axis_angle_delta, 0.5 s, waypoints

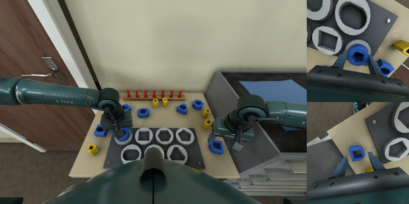R 315 -267 58, -1 0 -100, 24 97 0, 62. L 367 138 43, 1 -1 -100, -15 99 -1, 58. Base. Head 0 46. Camera 110 0 506, 70 0 -72, 0 -100 0

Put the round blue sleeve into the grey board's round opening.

right position: 0.0 -0.1 -2.2; rotation: -0.70 -0.71 0.00 0.7
left position: 0.0 0.0 -0.8; gripper: 4.8
base: 0.0 0.0 0.0
